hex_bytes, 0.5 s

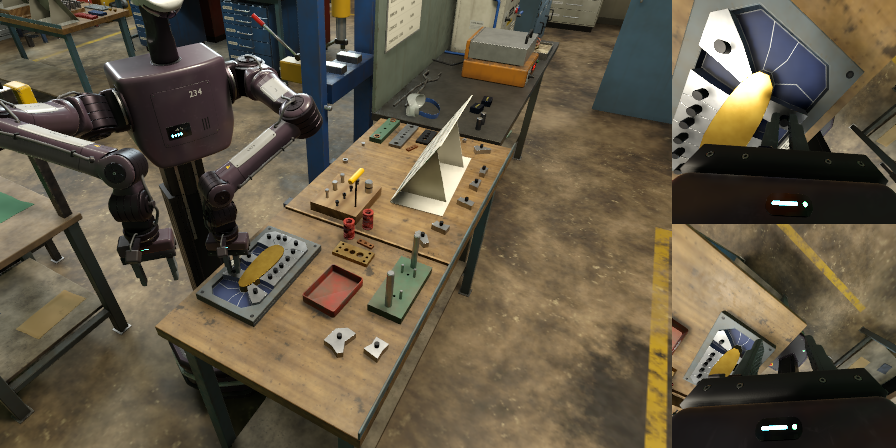R -421 745 728, 1 100 0, -97 1 -24, 59. L -312 920 928, 0 100 1, -100 0 -1, 12. Base. Camera 1826, -1 63 77, 100 2 0

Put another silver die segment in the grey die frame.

80080080080080080075F7FA8028168007F9800C03800800800
